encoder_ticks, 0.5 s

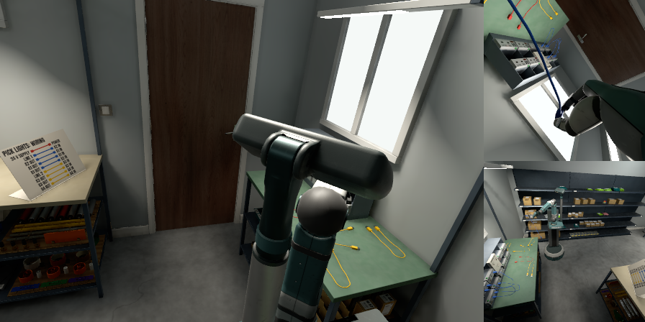R joints 45 -9 120 -24 -101, 433 -422 525, 15 -98 15, 98 13 -14, 2, tips 15 35 124, 17 60 126, 6 45 62. Torso joints 637. Base. Camera -318 324 918, 86 -31 -41, -30 -95 10
2559,1950,3417,1776,894,2,15,35,124,17,60,126,6,45,62,637,0,0,2048

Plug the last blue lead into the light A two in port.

2558,1950,3416,1774,894,0,18,44,121,17,50,123,6,45,63,637,0,0,2048
